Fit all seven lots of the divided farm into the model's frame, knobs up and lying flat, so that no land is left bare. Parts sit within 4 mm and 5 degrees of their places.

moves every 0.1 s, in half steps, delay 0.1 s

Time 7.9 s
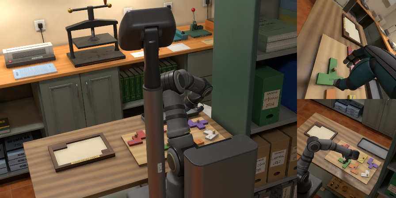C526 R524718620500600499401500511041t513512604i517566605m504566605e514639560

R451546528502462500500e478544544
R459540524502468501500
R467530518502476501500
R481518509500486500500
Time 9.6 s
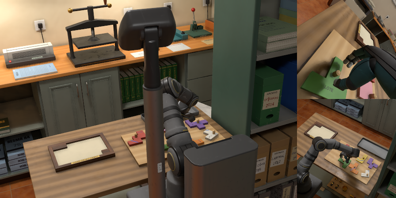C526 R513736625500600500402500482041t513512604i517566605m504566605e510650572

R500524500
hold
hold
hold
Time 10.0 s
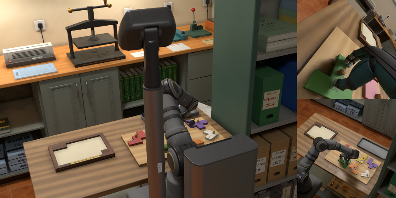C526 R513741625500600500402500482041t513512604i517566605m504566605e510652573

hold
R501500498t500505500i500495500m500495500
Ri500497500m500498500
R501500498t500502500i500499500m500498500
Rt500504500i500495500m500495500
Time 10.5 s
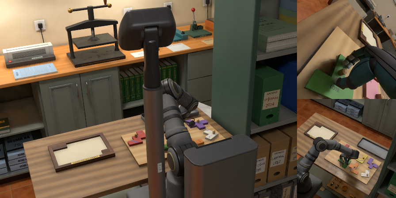C526 R513741624500600500402500482035t513516604i517563605m504564605e510652573

Rt500504500
Rm500495500
Rt500504500i500495500m500495500
Rt500504500i500495500m500495500
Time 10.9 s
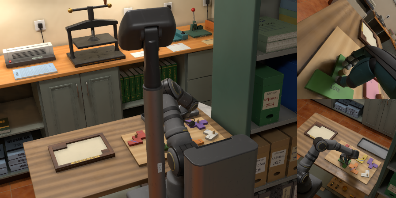C526 R513741624500600500402500482026t513519604i517559605m504558605e510652573

Rt500504500m500495500
Rt500504500i500495500m500495500
Rt500504500i500495500m500495500
Rt500504500i500495500m500495500
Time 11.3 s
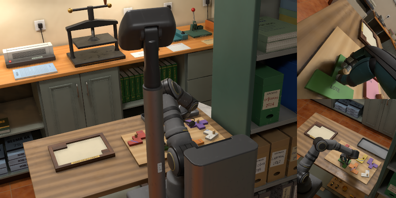C526 R513741624500600500402500482016t513524605i517553605m504552605e510652573

Rt500505500i500495500m500495500
Rt499505500i500495500m500495500
Rt499505500i500495500m500494500
Rt500503499i500498499m500498499
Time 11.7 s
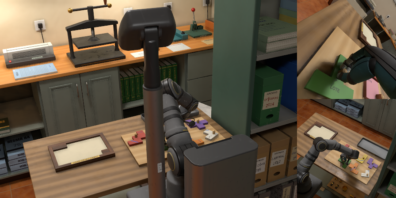C526 R513741624500600500402500482008t513527605i517548606m504548606e510652573

Rt501511496i500494497m500497497
Rt502518493i499490495m500495496
Rt502521491i499488495m500493496
Rt501513495i500493497m500494497
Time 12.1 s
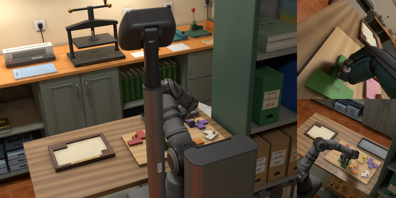C526 R513741624500600500402500482004t513530604i517546605m503547605e510652573

Rm501494498
Ri500492497
hold
hold
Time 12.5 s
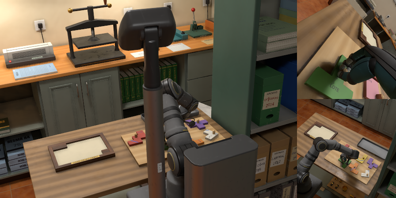C526 R513741624500600500402500482004t514530604i518546605m503548606e510652573

R502484500
R500464500
R498438499500502500500e494472475
R489422498500506500500
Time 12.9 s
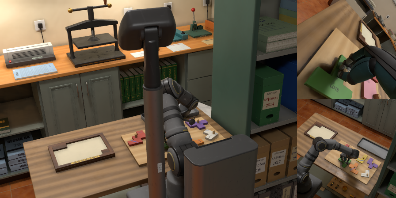C526 R513738624500600500402500482004t514530604i518546605m504548606e510651572

R464428496500516500500
R437446493500524500500
R415470489500532500500
R406486487500534500500t500512496i499494498m500493497
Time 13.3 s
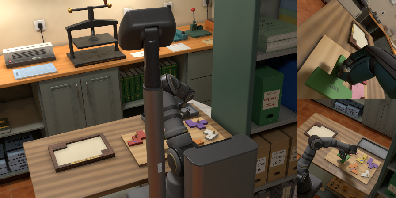C526 R506727623500600500400500492004t514530604i518546605m504548606e508644565

R404496486500534500500
R402498486500534502500i499493497e474478451
R403500488500534502500t500514495i499492497m501493496
R403500488500536502500t500513495i499493497
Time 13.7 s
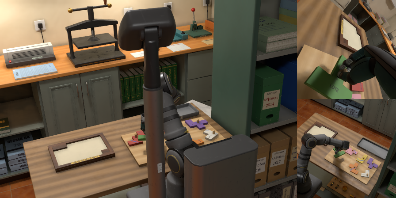C526 R489726621500600500401500513004t514530604i518545605m503547606e504639556

R403500488500536500500t500513496m501494497
R403498488500534500500t500515495i499493497m500493497
R403498488502534500500t501517493i499491496m500492496
R403500490502534500500t501519493i499490496
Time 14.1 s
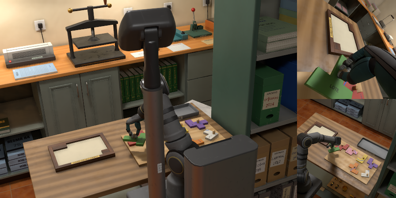C526 R472726619500600500406500533004t513530604i518545605m503547605e500636549

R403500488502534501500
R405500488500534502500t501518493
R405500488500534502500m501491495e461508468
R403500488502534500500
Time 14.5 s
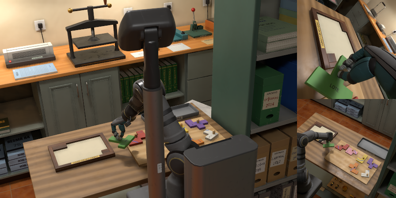C526 R455726617500600501414500552003t514531604i518546605m503547605e496636544

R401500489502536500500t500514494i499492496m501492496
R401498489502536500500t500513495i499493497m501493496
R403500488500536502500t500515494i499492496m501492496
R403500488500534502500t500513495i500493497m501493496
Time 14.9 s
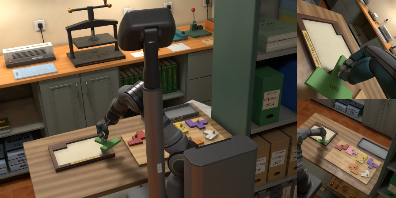C526 R438726615501600501427500568004t513530604i517546605m503547605e487639538

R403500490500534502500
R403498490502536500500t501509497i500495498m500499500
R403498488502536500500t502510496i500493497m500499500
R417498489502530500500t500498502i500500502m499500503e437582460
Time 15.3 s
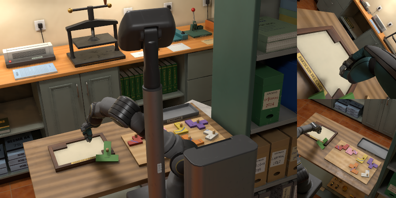C526 R421726614501600501443500582000t513536602i517543604m504542603e474649531

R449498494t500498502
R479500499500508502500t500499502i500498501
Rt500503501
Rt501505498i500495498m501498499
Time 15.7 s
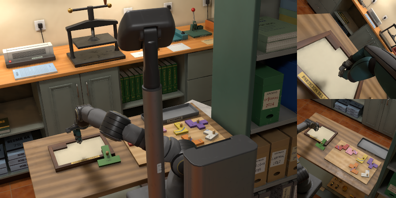C526 R413726612501600501452499587000t513534604i518543606m503542605e466659526

Rt501512495i499491496m501496498
R508498498502500501500t501509496i499493497m500497498
R519500493505498503500t501504499i499498499m500501500
R536502487512498505500t501494500i500507500m500509500
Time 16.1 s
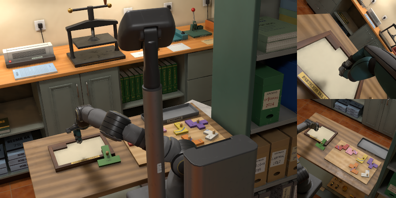C526 R413726612501600502452499588000t512536604i518542605m503541604e466659525

R551504482516496506500t500495501i500506501m500506501
R561504479518496508500t500493500i500507500m500508500
R567506478518496508500m500504500
R569510477518496508500t500494500i500506500m500506500
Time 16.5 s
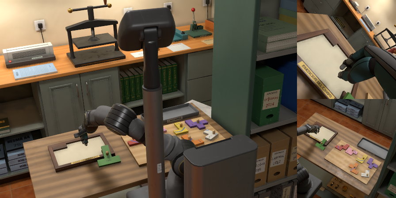C526 R421727609496599511450488586006t512530604i518549605m503549605e472651522

R571512477518496506500
R569508477520496507500t500494500i500506500m500506500
R566504482521496509500t500497500m500504500
R560504486521494511500t500494500i500505500m500505500
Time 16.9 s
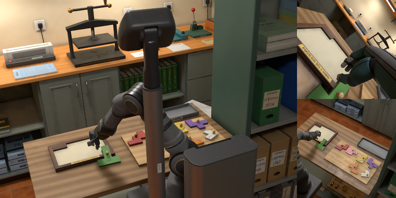C526 R433729606492597522449477583018t512524604i518555605m503555605e487637530

R558512492519494510500t501497500i500503500
R551518498516494508500t501494500i500505500m500505500
R542518504512496507500t500491500i500509500m500509500
R528514504508498506500
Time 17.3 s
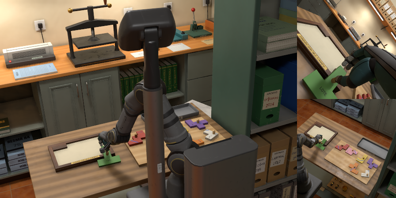C526 R442731605485593533448464578028t513519604i518560605m503560605e496633536

Ri500505500
hold
hold
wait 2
R499504504t501502500i500499500
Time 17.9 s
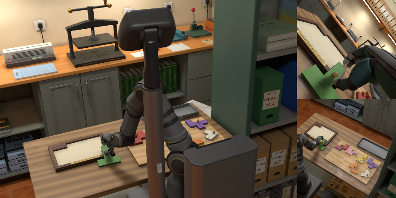C526 R445732605483592535449461577041t512512604i518566605m503567605e496634538

R498512507501500498500t500503500i500497500m500498500
R494520510i500498500m500499500
R494526510501500496500t501508499i500495499m500497499
R495530512501500496500t500504500i500496500m500496500
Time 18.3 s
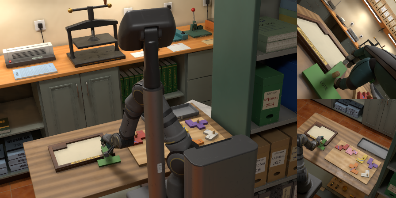C526 R444735606484592536448461576037t512515604i518564605m503566605e495635539

R497530513501502496500t500504500i500495500m500496500
R496526511501502498500m500496501
R498520509501500498500t500499500i500499500m500501500
Rt500505499i500496499m500499499
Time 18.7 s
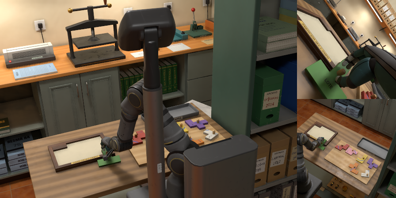C526 R443740608487592536448462577028t513520604i518559605m503561605e490638541

R499504504502500500500t500500501i500499500m500498500
Rt500504500i500497500m500498500
Rt501510498i500493499m500495500
Rt500501500i500501500m500500501
